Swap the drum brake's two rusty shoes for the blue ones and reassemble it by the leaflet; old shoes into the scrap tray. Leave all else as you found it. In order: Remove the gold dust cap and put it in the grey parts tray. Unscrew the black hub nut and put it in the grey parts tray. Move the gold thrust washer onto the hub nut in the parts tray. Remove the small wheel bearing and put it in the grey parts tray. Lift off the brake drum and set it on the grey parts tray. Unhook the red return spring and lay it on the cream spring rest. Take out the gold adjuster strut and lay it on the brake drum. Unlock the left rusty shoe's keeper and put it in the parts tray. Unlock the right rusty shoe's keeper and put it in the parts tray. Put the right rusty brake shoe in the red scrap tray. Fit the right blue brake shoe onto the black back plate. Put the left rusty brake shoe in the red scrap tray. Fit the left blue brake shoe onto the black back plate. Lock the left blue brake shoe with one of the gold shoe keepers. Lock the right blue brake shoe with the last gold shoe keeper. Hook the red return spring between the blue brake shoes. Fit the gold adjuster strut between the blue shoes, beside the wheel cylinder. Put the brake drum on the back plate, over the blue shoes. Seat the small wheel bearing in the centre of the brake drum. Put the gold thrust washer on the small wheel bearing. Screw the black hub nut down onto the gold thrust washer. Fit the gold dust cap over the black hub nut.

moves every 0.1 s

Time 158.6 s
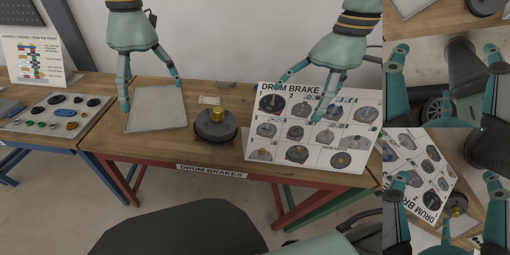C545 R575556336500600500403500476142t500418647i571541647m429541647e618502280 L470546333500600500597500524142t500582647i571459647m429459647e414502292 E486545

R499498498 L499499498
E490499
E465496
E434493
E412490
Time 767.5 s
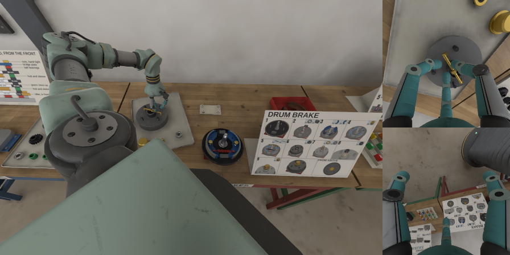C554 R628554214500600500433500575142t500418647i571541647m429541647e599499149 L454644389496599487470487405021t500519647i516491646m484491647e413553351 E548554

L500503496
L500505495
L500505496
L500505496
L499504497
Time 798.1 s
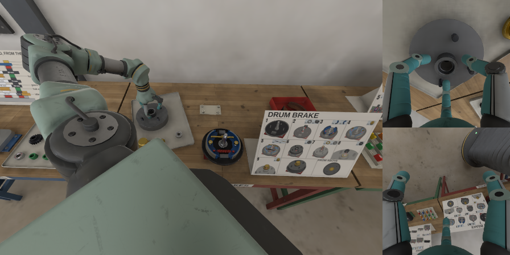C554 R629554214500600500433500575142t500418647i571541647m429541647e600500149 L444651389501600500498500400068t500542647i536479647m463479647e405552345 E548554

L499506499
L500505499
L500505499
L500504499
hold
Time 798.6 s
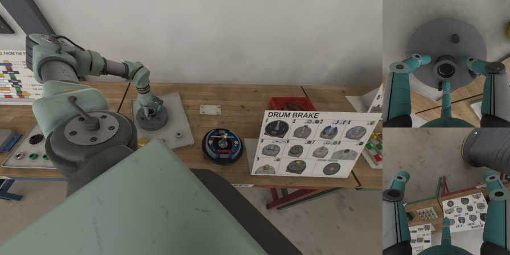C554 R629554214500600500433500575142t500418647i571541647m429541647e600500149 L444654389501600500498500400068t500542647i536479647m463479647e407552346 E548554

L500500499
hold
hold
Lt500494500i496502500m505503500
hold
Lt500494500i495502500
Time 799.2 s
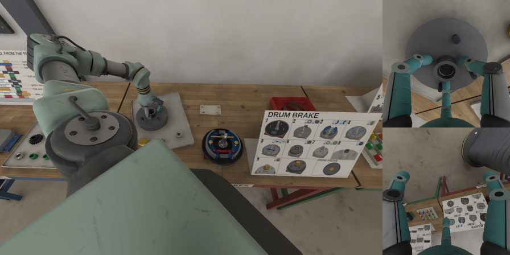C554 R629554214500600500433500575142t500418647i571541647m429541647e600500149 L444654389501600500498500400060t500537647i534481647m467481647e407553346 E548554

Lt500494500i495503500m505503500
Lt500494500i495503500m505503500
Lt500494500i496503500m505503500
Lt500494500i496503500m505503500
Lt500499500i495503500m501500500
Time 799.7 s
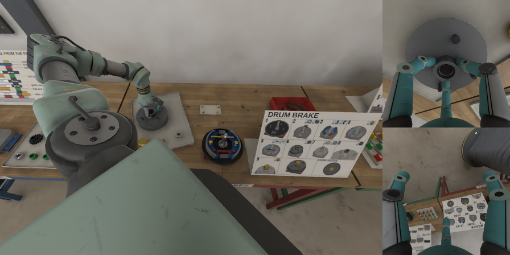C554 R629554214500600500433500575142t500418647i571541647m429541647e600500149 L444654389501600500498500400047t500530647i528484647m472484647e407553346 E548554

Lt500500499
Lt500487495i488507495m514509494
Lt500472487i471517483m532519482
Lt500461478i459524468m544526467
Lt500460476i458524466m545526464
Lt500461477i458524467m545526465
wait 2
L499494500t500462478
L499491500
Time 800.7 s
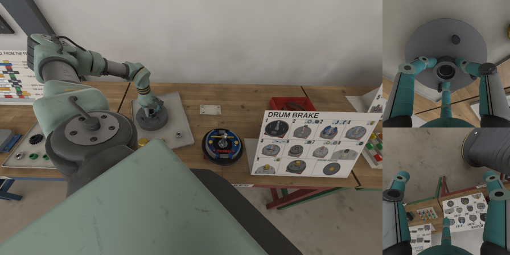C554 R629554214500600500433500575142t500418647i571541647m429541647e600500149 L444654389500600500498500400042t500528646i525486646m473484646e407553346 E548554

L499487500
L499484500
L500480499
L502478497
L502477496
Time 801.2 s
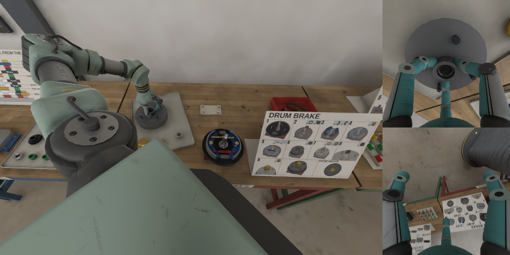C554 R629554213500600500433500575142t500418647i571541647m429541647e600500147 L444652388501600500498500400042t500527646i525486646m474483646e406552343 E548554

L501472497
L500475498
hold
hold
hold
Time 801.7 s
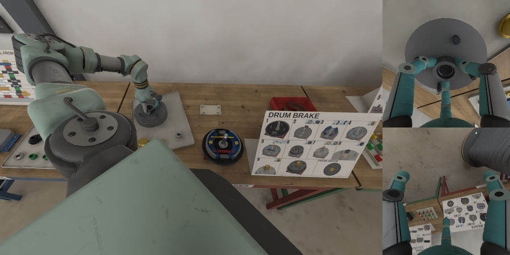C554 R629554213500600500433500575142t500418647i571541647m429541647e600500148 L444646388501600500498500400042t500527646i525486646m474483646e403551342 E548554

hold
hold
hold
L503484497
L505477497
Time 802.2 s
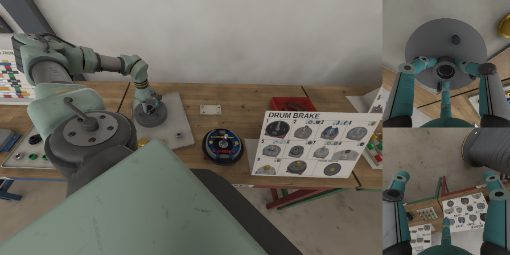C554 R629554213500600500433500575142t500418647i571541647m429541647e600500148 L444646388501600500498500400042t500527646i525486646m474483646e403550342 E548554

L508468496
L511462494
L515460490
L519461489
L521465487
